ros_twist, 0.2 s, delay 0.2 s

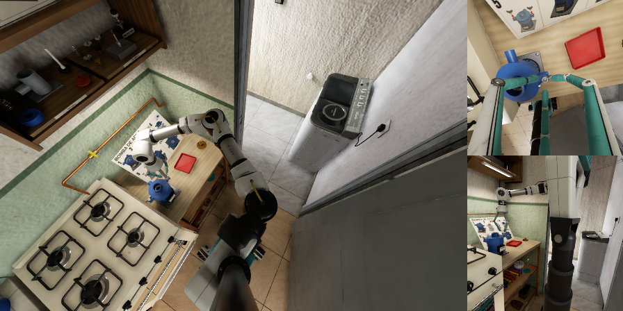R 572 -99 988, 0 0 -100, -58 -81 0, 32, tips 0 -22 199, 19 11 200, -20 11 199. Base. Camera 19 -57 1981, 28 -36 -89, -78 -62 0

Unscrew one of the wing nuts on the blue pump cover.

twist: {linear: {x: 0.001, y: -0.006, z: 0.000}, angular: {x: -0.02, y: 0.00, z: -1.94}}
gripper: {position: 0.032}
thumb: {thumb_x: 0.000, thumb_y: 0.000, thumb_z: 0.000}
index: {index_x: 0.000, index_y: 0.000, index_z: 0.000}
middle: {middle_x: 0.000, middle_y: 0.000, middle_z: 0.000}
cmd_vel: {linear: {x: 0.000, y: 0.000}, angular: {z: 0.00}}
